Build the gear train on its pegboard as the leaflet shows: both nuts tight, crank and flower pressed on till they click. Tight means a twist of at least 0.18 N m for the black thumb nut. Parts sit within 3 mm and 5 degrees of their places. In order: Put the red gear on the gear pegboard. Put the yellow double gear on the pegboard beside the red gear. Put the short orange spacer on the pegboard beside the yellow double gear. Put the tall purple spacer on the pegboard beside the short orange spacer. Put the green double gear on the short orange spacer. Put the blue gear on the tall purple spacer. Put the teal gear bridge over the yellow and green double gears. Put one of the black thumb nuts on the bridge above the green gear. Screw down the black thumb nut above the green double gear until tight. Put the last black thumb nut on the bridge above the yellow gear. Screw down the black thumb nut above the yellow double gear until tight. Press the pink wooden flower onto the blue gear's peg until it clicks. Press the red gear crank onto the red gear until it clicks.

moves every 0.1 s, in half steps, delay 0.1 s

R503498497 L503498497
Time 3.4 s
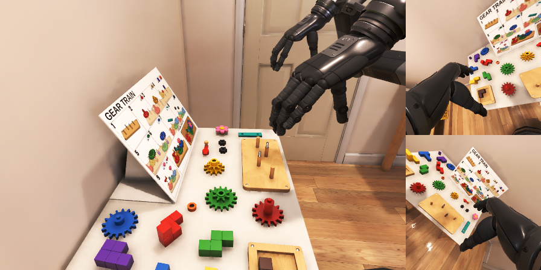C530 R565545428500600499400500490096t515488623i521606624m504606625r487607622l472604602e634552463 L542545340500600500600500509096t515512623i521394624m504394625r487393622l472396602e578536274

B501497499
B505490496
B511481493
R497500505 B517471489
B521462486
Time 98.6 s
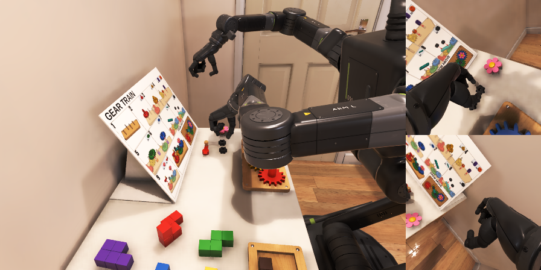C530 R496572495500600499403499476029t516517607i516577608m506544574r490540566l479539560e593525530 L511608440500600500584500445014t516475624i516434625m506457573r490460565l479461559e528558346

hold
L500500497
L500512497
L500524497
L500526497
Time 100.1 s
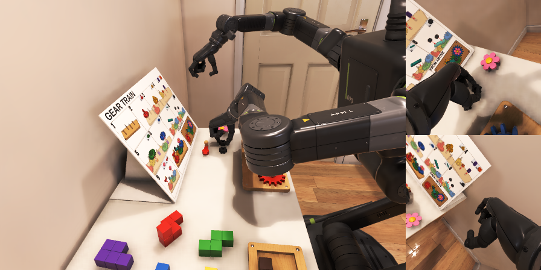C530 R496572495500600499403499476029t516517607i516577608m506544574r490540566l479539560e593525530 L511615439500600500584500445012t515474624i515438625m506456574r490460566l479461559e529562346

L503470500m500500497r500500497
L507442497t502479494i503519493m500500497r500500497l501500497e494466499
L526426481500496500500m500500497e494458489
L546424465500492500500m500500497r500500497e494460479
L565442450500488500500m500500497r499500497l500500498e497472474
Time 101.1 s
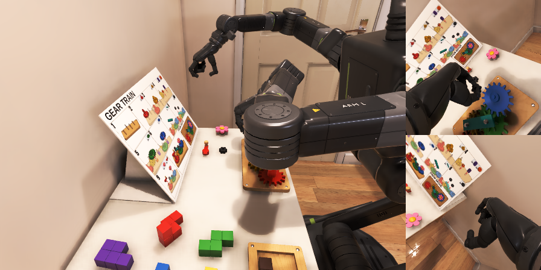C530 R496572495500600499403499476029t516517607i516577608m506544574r490540566l479539560e593525530 L533595423500600501591500458010t515472624i515438625m507456565r491460558l479460552e527551338

L560502457499490498500m500499498r499499499l500499499e498474504
L539512471499494498500e499482506
L519510485499496498500
Lr500499499l500499499
hold
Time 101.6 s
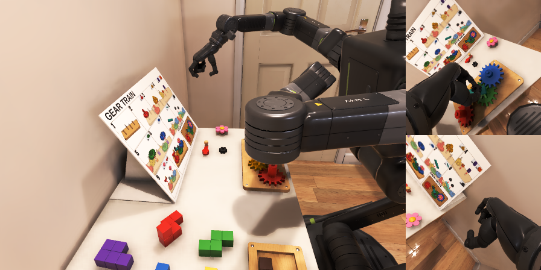C530 R496572496500600499403499476029t516517607i516577608m506544574r490540566l479539560e593525530 L546596413500600501594500465011t515472624i515438625m507455563r490459557l479459551e527548337

hold
L502500499
L500506500
L499508498502500499500
L499506498
L500504497
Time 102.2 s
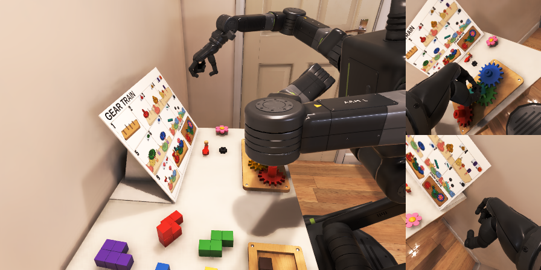C530 R496572495500600499403499476029t516517607i516577608m506544574r490540566l479539560e593525530 L546597413501600501594499465011t515472624i515438625m507455563r490458556l478458551e527549337

L502504499
L502504499
L502504499
L502504499
L502504499
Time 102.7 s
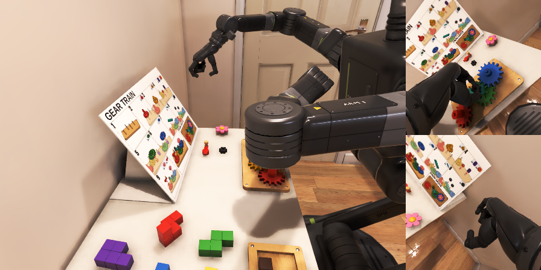C530 R496572495500600499403499476029t516517607i516577608m506544574r490540566l479539560e593525530 L546599413501600501594499465011t515472624i515438625m507455563r490458556l478458551e527550337

L502502499
L502498499
hold
Lt503480493r500499500
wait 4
L502500499500508500500
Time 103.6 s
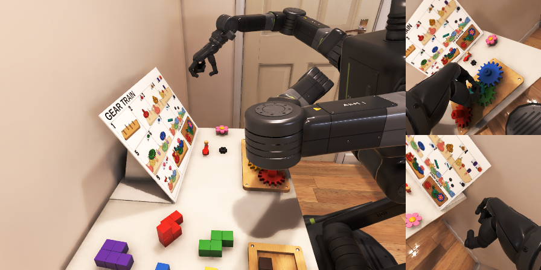C530 R496572495500600499403499476029t516517607i516577608m506544574r490540566l479539560e593525530 L546599413501600501594499466011t515472624i515438625m507455563r490457556l478458551e527551337

L502500499501544502500
L502500499501584502500
L500500497501602502500e524480393
L500500497503604500500
L502500496502596499500e523462436
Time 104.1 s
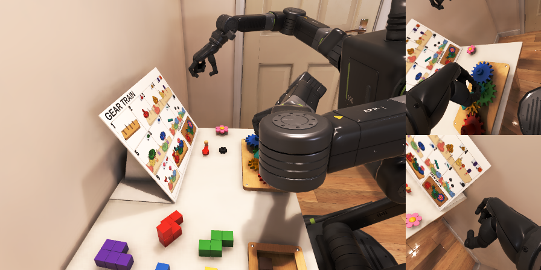C530 R496572495500600499403499476029t516517607i516577608m506544574r490540566l479539560e593525530 L546599413501600500558500418010t517472624i515438625m507455563r490457556l478458551e530548321

L502500496503582500500
L500500497503572500500
L500496497503544500500e505480493
L500492497502516499500
hold
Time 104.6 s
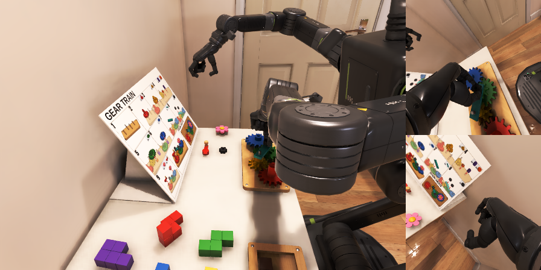C530 R496572495500600499403499476029t516517607i516577608m506544574r490540566l479539560e593525530 L546599414501600501502501400010t518471624i515437625m507455563r490457556l478458551e534540312

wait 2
L502496499t499485496i502515495
L500496497t500495499i501505499
L500496497t500501500i500499500
Lt500501500i500499500
Lt500502500i500499500
Lt500502500i500498500
